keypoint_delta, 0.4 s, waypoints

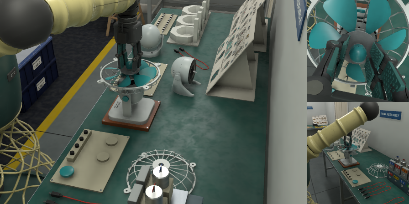R -85 631 1140, 1 100 -2, 91 -1 -41, 39. Base. Camera 844, 0 57 82, 100 1 0

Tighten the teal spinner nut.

R501500500535500484464501516 B500500500
